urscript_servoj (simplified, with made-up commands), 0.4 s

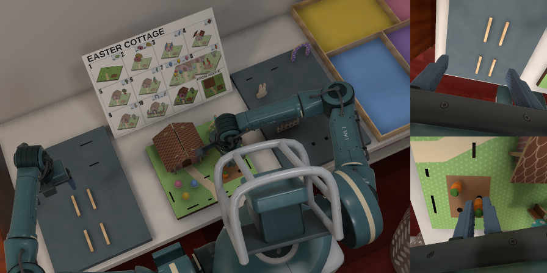R joints 83 27 -99 104 -99 80 -27, 413 -68 53, 1 1 -100, 97 26 1, 14. L joints 127 68 -125 93 -77 89 21, 451 419 216, 0 0 -100, 1 -100 0, 90. Torso joints 379. Base. Camera -272 242 1614, 45 -16 -88, -41 -91 -4
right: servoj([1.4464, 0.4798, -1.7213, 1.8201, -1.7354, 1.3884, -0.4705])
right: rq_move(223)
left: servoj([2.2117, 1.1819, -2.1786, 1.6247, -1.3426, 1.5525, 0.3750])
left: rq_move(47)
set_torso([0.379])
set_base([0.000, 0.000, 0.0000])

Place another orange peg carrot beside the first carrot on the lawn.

right: servoj([1.4258, 0.4750, -1.7338, 1.8063, -1.7573, 1.3703, -0.4735])
right: rq_move(255)
